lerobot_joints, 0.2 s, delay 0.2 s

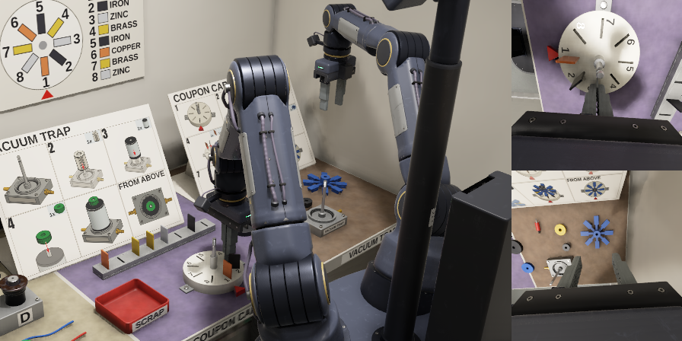R joints 12 38 -17 46 -8 89 -26, 546 -471 241, 0 0 -100, 0 -100 0, 50. L joints -44 48 -20 102 -4 42 122, 416 0 55, 0 0 -100, 100 -1 0, 2. Torso joints 504. Base. Camera -566 938 930, 62 -64 -45, -70 -71 5
{"right_j1.pos": 12.5, "right_j2.pos": 37.5, "right_j3.pos": -16.8, "right_j4.pos": 46.0, "right_j5.pos": -7.8, "right_j6.pos": 88.8, "right_j7.pos": -25.6, "right_grip.pos": 45, "left_j1.pos": -44.4, "left_j2.pos": 47.5, "left_j3.pos": -19.8, "left_j4.pos": 102.0, "left_j5.pos": -4.0, "left_j6.pos": 42.2, "left_j7.pos": 122.3, "left_grip.pos": 2, "t1.pos": 504.4, "forward.pos": 0.0, "left.pos": 0.0, "turn_left.pos": 0.0}

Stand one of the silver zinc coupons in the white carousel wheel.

{"right_j1.pos": 12.5, "right_j2.pos": 37.5, "right_j3.pos": -16.8, "right_j4.pos": 46.0, "right_j5.pos": -7.8, "right_j6.pos": 88.8, "right_j7.pos": -25.6, "right_grip.pos": 45, "left_j1.pos": -44.3, "left_j2.pos": 47.7, "left_j3.pos": -19.7, "left_j4.pos": 102.0, "left_j5.pos": -3.9, "left_j6.pos": 42.1, "left_j7.pos": 122.3, "left_grip.pos": 18, "t1.pos": 504.4, "forward.pos": 0.0, "left.pos": 0.0, "turn_left.pos": 0.0}
